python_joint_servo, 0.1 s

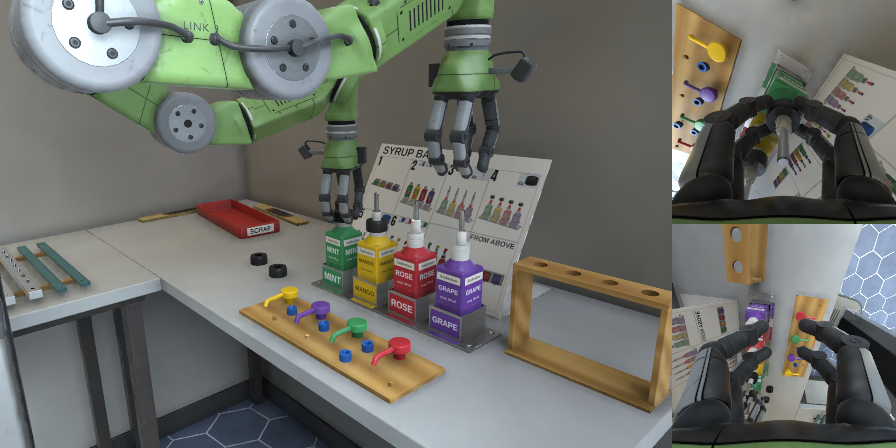R joints -3 -16 89 44 111 158 -83, 497 -179 1100, 0 0 -100, -96 -29 0, 32, tips 18 -24 146, 18 24 146, -18 24 146, -18 -24 147. L joints -4 1 41 64 129 136 -13, 525 168 956, -1 0 -100, 83 56 -1, 21, tips 18 17 147, 18 -19 146, -18 -19 147, -18 18 147. Torso joints 839. Base. Camera -41 -700 1220, 51 82 -27, 84 -54 -3
right.servo_j([-0.044, -0.277, 1.545, 0.768, 1.941, 2.760, -1.454])
right.gripper.move(0.032)
right.move_thumb(0.018, -0.024, 0.146)
right.move_index(0.018, 0.024, 0.146)
right.move_middle(-0.018, 0.024, 0.146)
right.move_ring(-0.018, -0.024, 0.147)
left.servo_j([-0.065, 0.018, 0.716, 1.122, 2.256, 2.368, -0.223])
left.gripper.move(0.021)
left.move_thumb(0.018, 0.017, 0.147)
left.move_index(0.018, -0.019, 0.146)
left.move_middle(-0.018, -0.019, 0.147)
left.move_ring(-0.018, 0.018, 0.147)
torso.move(0.839)
base.move(0.000, 0.000, 0.000)

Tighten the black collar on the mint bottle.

right.move_index(0.018, 0.025, 0.146)
right.move_middle(-0.018, 0.023, 0.146)
left.servo_j([-0.064, -0.010, 0.769, 1.080, 2.286, 2.326, -0.614])
left.gripper.move(0.001)
left.move_thumb(0.018, 0.001, 0.140)
left.move_index(0.018, 0.007, 0.135)
left.move_middle(-0.018, 0.004, 0.137)
left.move_ring(-0.018, -0.005, 0.136)
